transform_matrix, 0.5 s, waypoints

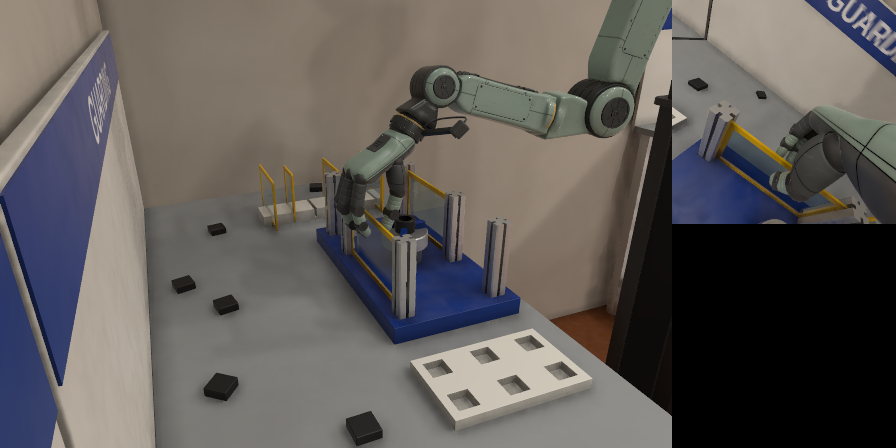R 646 50 147, 3 5 -100, 99 17 4, 25, tips 19 34 149, 27 78 150, 5 78 150, -16 78 146. Base. Camera 900 873 532, -20 -89 -41, -97 23 -4
matrix: -0.169 0.985 0.035 0.646 0.985 0.167 0.046 0.050 0.040 0.042 -0.998 0.147; gripper: 0.025; thumb: 0.019 0.034 0.149; index: 0.027 0.078 0.150; middle: 0.005 0.078 0.150; ring: -0.016 0.078 0.146
base: 0.000 0.000 0.000

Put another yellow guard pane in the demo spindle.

matrix: -0.169 0.985 0.035 0.646 0.985 0.167 0.046 0.050 0.040 0.042 -0.998 0.157; gripper: 0.026; index: 0.027 0.079 0.150; middle: 0.005 0.079 0.150; ring: -0.016 0.080 0.146
